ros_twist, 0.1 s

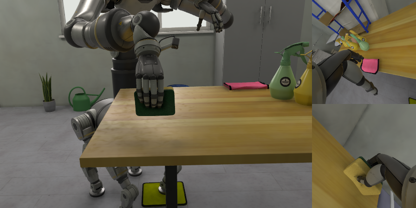R 721 -442 843, 0 0 -100, 79 -62 0, 11, tips 15 27 104, 18 51 105, 4 51 105, -11 48 103, -23 48 92. L 479 103 989, -5 0 -100, -100 0 5, 81, tips 13 10 103, 18 -89 104, 3 -89 105, -11 -90 102, -24 -88 86. Camera 1168 -868 1030, -69 66 -30, 70 72 -3

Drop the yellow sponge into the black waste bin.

right_twist: {linear: {x: 0.000, y: 0.000, z: 0.000}, angular: {x: 0.00, y: 0.00, z: 0.00}}
right_gripper: {position: 0.000}
right_thumb: {thumb_x: 0.000, thumb_y: 0.000, thumb_z: 0.000}
right_index: {index_x: 0.000, index_y: 0.000, index_z: 0.000}
right_middle: {middle_x: 0.000, middle_y: 0.000, middle_z: 0.000}
right_ring: {ring_x: 0.000, ring_y: 0.000, ring_z: 0.000}
right_little: {little_x: 0.000, little_y: 0.000, little_z: 0.000}
left_twist: {linear: {x: 0.000, y: 0.000, z: 0.000}, angular: {x: 0.00, y: 0.00, z: 0.00}}
left_gripper: {position: 0.081}
left_thumb: {thumb_x: 0.000, thumb_y: 0.000, thumb_z: 0.000}
left_index: {index_x: 0.000, index_y: 0.000, index_z: 0.000}
left_middle: {middle_x: 0.000, middle_y: 0.000, middle_z: 0.000}
left_ring: {ring_x: 0.000, ring_y: 0.000, ring_z: 0.000}
left_little: {little_x: 0.000, little_y: 0.000, little_z: 0.000}
